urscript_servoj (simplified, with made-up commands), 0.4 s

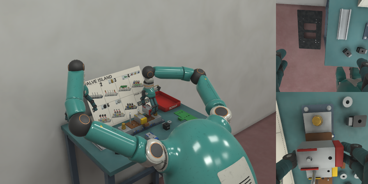R joints 134 59 -74 96 109 -99 -111, 509 -101 104, 0 0 -100, -100 0 0, 70, tips 0 -46 145, 12 40 146, -12 40 146. L joints 169 86 -104 84 -61 115 -57, 470 346 261, 0 0 -100, 0 -100 0, 126, tips 0 75 145, 12 -74 147, -12 -74 147. Torso joints 321. Base. Camera -750 920 1007, 72 -54 -44, -61 -79 -3
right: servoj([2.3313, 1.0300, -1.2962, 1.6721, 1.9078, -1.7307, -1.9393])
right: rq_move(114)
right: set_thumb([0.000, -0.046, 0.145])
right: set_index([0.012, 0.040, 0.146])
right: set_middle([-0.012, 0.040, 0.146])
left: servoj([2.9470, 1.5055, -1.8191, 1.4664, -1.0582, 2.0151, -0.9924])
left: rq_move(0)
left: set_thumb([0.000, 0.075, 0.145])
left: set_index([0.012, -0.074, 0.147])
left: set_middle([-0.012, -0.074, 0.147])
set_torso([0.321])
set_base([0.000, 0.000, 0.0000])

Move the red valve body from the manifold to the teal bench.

right: servoj([2.4132, 1.0120, -1.2653, 1.5872, 1.9629, -1.8256, -1.9582])
right: rq_move(144)
right: set_thumb([0.000, -0.016, 0.140])
right: set_index([0.012, 0.017, 0.143])
right: set_middle([-0.012, 0.017, 0.143])
left: servoj([2.9467, 1.5062, -1.8191, 1.4679, -1.0582, 2.0141, -0.9919])
